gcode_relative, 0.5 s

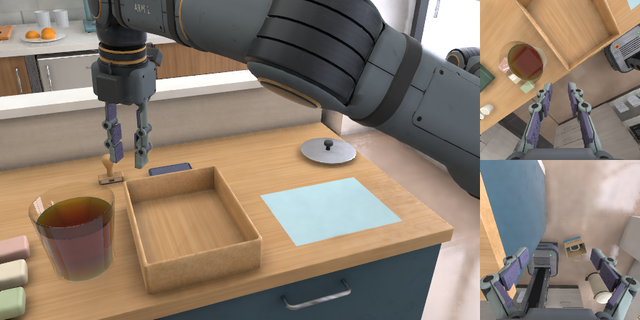R 641 -216 955, 0 0 -100, 0 -100 0, 106. L 456 608 1174, 6 6 -100, -60 -80 -8, 30. Camera -190 655 1503, 83 -30 -48, -34 -94 0

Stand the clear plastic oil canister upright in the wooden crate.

T2 G91 G1 X17.2 Y35.6 Z-47.2 A1.2 B-0.4 C-11.0 S30.3
